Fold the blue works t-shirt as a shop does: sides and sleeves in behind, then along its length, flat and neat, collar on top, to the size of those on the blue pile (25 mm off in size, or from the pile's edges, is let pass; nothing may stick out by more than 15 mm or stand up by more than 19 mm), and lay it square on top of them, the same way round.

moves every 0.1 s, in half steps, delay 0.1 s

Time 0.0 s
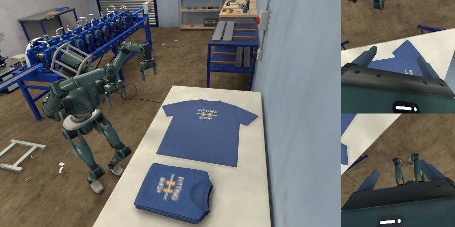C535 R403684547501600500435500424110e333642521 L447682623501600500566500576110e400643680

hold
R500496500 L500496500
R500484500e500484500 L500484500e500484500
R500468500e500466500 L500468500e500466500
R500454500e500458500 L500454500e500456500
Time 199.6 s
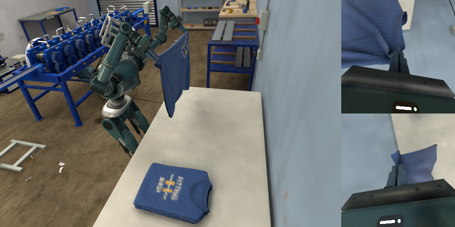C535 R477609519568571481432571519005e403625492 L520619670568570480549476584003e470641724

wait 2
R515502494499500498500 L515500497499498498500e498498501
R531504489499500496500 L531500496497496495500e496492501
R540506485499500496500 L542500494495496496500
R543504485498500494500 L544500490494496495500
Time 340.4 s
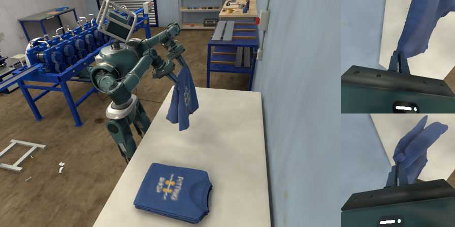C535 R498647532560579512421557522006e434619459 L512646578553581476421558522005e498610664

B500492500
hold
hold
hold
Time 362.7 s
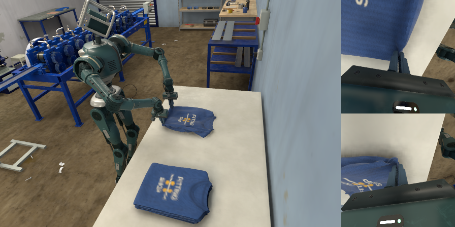C535 R469747568513596525404507527005e408664511 L484747615504599490404507527004e464661686

Re499514491 Le505512507
Re499516491 Le505514507
Re499518491 Le503518508
Re499518491 Le503518508
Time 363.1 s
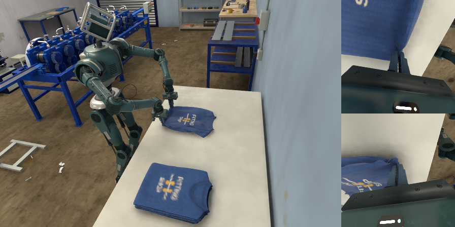C535 R469747568513596525404506527005e408667510 L484747615504599490404507527004e464664688

Re499520491 Le503518508
Re497522492 Le503518508
Re497520492 Le503518508
Re500520493 Le503520505
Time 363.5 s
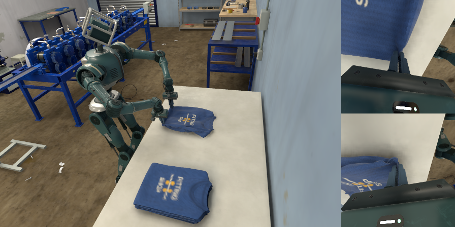C535 R469747568513596525404506527005e407671508 L484747615505599490404507527004e465668690

Re500522493 Le503522505
Re497524492 L502500499e502522506
Re498522494 Le502520506
Re498520494 Le502520506
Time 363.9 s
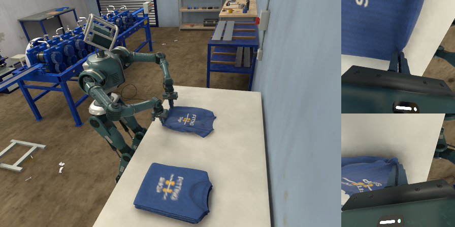C535 R469747568513596525404506527005e407676506 L484747615505599490404507527004e466673691

Re499522496 Le502520506
Re499522496 Le501520504
Re499522496 Le501520504
Re499522496 Le501522504
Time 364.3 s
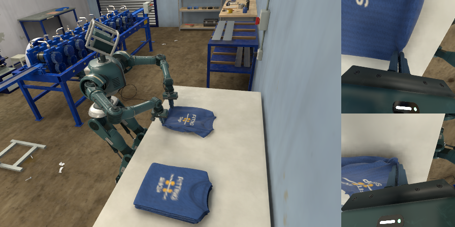C535 R469747568513596525404506527005e407681505 L485747615505599490404507527004e466677692

Re499524496 Le501522504
Re498524497 Le501522504
Re499520498 Le502518503
R500502500e501516497 Le498516501
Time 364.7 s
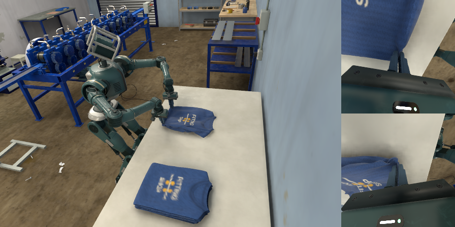C535 R469747568513596525404506527005e406686504 L484747615505599490404507527004e466682693

Re499516498
Re500510500 Le500510500
Re500508500 L500502500e501510502
hold
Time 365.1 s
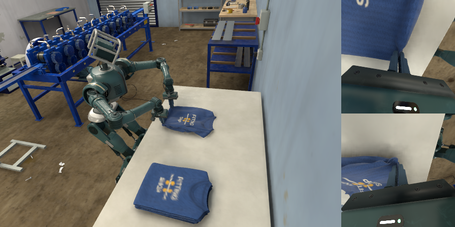C535 R469747568513596525404506527005e406689504 L484746615505599490404507528004e466685694

R498502501e500504500 Le500504500
hold
hold
hold
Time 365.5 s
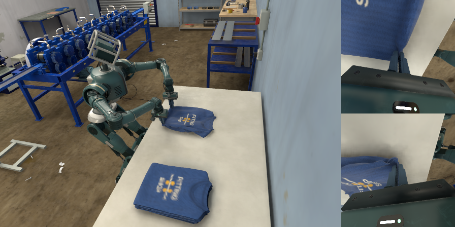C535 R469747568513596525404506527005e406690504 L484747615505599490404507528004e466686694

R496500501499500496500 L496502501498500497500
R494500502496500491500 L491500501496500491500
R491500501495500486500 L489500502495500486500
R489500502497500485500 L491500504497500485500
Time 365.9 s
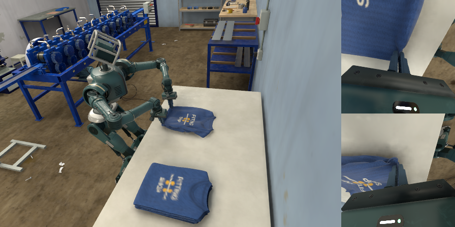C535 R468747569518596523404512527005e405690503 L483747615509599488405512527004e466686695

R486500505496500483500 L488498503496498483500
R486498505495500482500 L485498503495500482500
R486498505494500480500 L485498506494500480500
R485500503494500480500 L486498505494500480500
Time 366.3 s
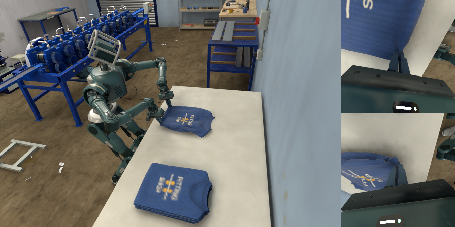C535 R465747569531593520407525526005e401690500 L480747616523596485407526526004e465686698

R485500503494500480500 L485500503494500480500
R485500503494500477500 L483500504495500479500
R485498506493500476500 L485500506494500477500
R485498506494500477500 L485500506493500478500
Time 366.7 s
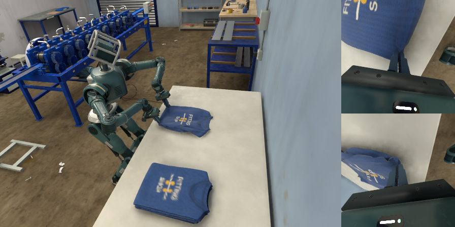C535 R462747570546587516412542524005e397691498 L477746617538591481413542525004e464686701

R485500503493500478500 L483500504493500478500
R485500503493500478500 L483498504494500477500
R486498505494500480500 L483498504495498479500e502506496
R486498505495500482500 L485498503495498482500e503504498
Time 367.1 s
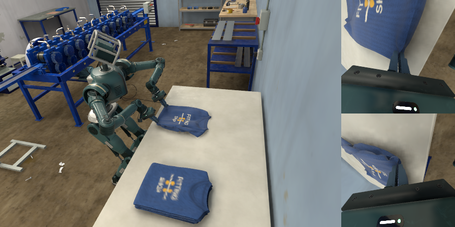C535 R458746571560579512421557522004e394694497 L474746618553582477421557522004e464688703

R488500503495500482500 L488500503495500482500
R489500502496500483500 L489500505496500483500
R489500502495500486500e497508499 L491500504495500486500
R491500501497500488500 L491500501498500489500
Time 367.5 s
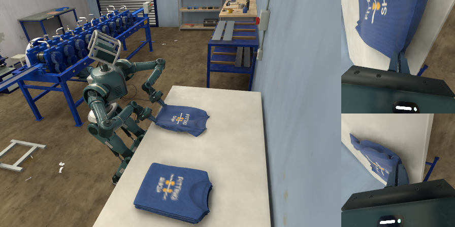C535 R456746572570571509429567520004e392698497 L471746619563573474429568519004e464690702

R495498503 L496500501498500494500
hold
hold
hold
hold
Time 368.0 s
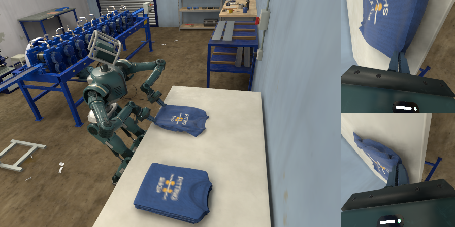C535 R455746572572569508431570519004e392699497 L470746619565571473432571518004e464692701

hold
R502480499499500503500 L497482499501500502500
R504460499502500506500 L496462501502500506500
R503446501504500509500 L497448502504500509500
R500440500502500511500 L499440503502500511500
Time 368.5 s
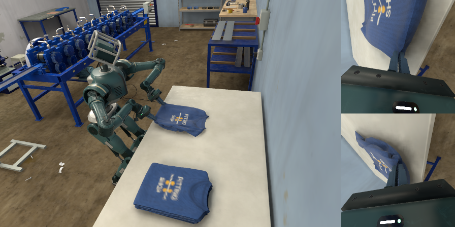C535 R455740572570571509429568520004e392696496 L470740620563573474429568519004e464689702

R499434498503500512500e503476501 L499432503503500512500e497448509
R498428501505500514500e504446499 L498428501505500514500e495444506
R496426501503500515500e506430501 L497426499505500514500e494448509
R494424502504500517500e502440503 L495424503504500517500
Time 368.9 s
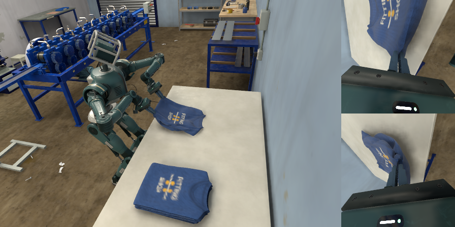C535 R455725572563577511423560522004e393686496 L469725620556579476423560521004e463678704

R491426504505500518500 L492424503505500518500
R488426503505500518500 L488424503505500518500
R485428506504500517500 L485428506504500517500
R485432506506500515500 L483432507506500515500
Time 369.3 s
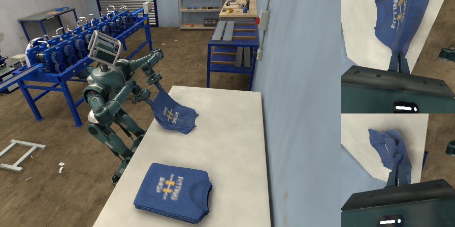C535 R453708573552584514416549524004e394675497 L467708621545587478416549523004e461669705

R485438506506500515500 L485438506506500515500
R483446504504498517500 L483446504504500517500
R483454504503500515500 L483454504505500514500
R486462505502500511500 L488462503504500509500
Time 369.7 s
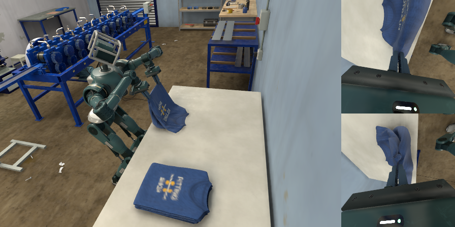C535 R449695574542589517411537524004e395668499 L463695622534592482411538525004e460662704

R492478503502500506500 L494478502502500506500
hold
hold
hold
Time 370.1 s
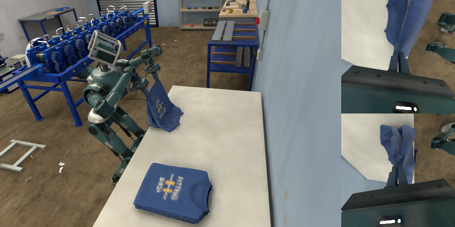C535 R448691574538591517409534525004e396666500 L462691622530594483410534525004e459660703

R500500500
hold
hold
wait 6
R500494500e496490498 L501494502e497488502
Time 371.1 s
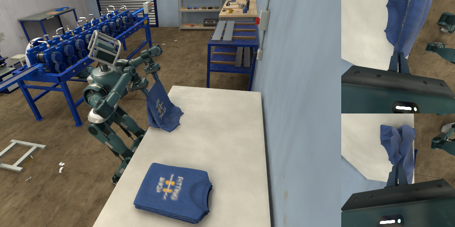C535 R448691574539591517409534525004e396666500 L462692622531594483410534525004e459660703

R500482500e496478498 L501482502e497476502
R500468500e499468498 L500468500e500468500
R500456500e500460500 L499458498e500460500
R500448500e501456502 L500450500e499454498
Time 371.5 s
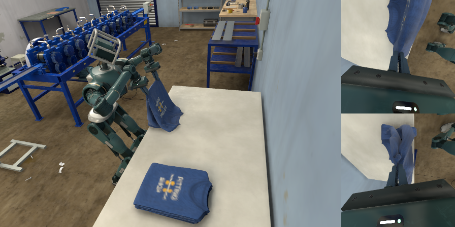C535 R448687574539591517409534525004e396661500 L462688623531594483410534525004e459656703

R498450501e500456500 L500450500e499456498
R500460500e499460498 L500458500e500460500
R500464500e499462498 L500462500e500462500
R500462500e499464498 L500462500e500462500
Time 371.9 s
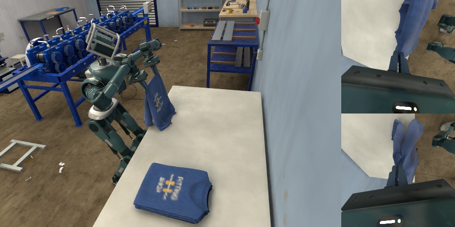C535 R448677574539591517409534525004e396652500 L462677622531594483410534525004e459646703

R500462500e499464498 L500464500e500462500
R500462500e499464498 L500464500e500462500
R500464500e499464498 L500462500e500464500
R500464500e499464498 L500464500e500464500
